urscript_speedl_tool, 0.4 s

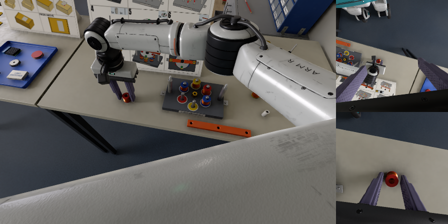R -164 489 352, 0 100 0, -99 0 16, 43. L -262 29 207, 0 100 0, -97 0 -24, 128. Base. Head -14 60. Camera 511, 0 87 50, 100 0 0

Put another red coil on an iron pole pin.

speedl(in_tool([0.001, -0.009, -0.010, 0.00, 0.00, -0.01]), a=5) # right
rq_move(255) # right
speedl(in_tool([0.000, 0.000, 0.000, 0.00, 0.00, 0.00]), a=5) # left
rq_move(0) # left
set_base([0.000, 0.000, 0.000])
set_head([0.00, 0.00])
